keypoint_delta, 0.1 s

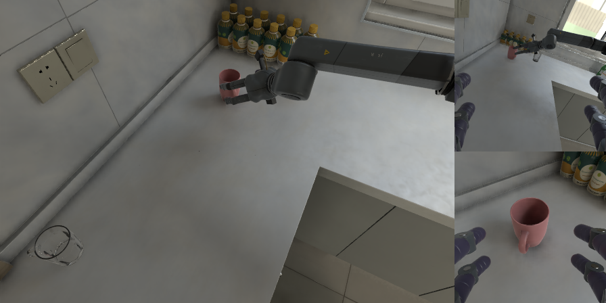R 53 565 685, -41 60 69, 86 0 51, 115, tips 22 -67 176, 22 67 176, -22 67 176, -22 -67 176. L -228 366 -38, 43 22 88, 88 -30 -36, 151, tips 22 88 176, 22 -88 176, -22 -88 176, -22 88 176. Camera 686, 0 80 60, 100 0 0

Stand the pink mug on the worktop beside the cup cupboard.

R491510514496501499503500503t500500500i500500500m500500500r500500500 L500500500
